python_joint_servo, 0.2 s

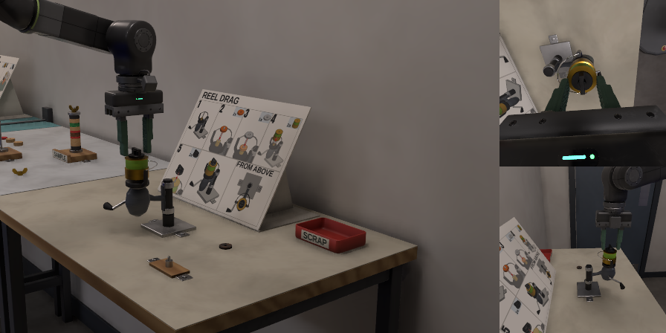R joints -28 44 61 0 75 104, 618 228 192, 0 0 -100, -97 -25 0, 42. Torso joints 488. Camera 364 -1087 469, 35 91 -23, 93 -36 1
arm.servo_j([-0.495, 0.762, 1.059, 0.002, 1.316, 1.812])
arm.gripper.move(0.042)
torso.move(0.488)

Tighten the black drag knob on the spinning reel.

arm.servo_j([-0.494, 0.765, 1.055, 0.001, 1.319, 1.794])
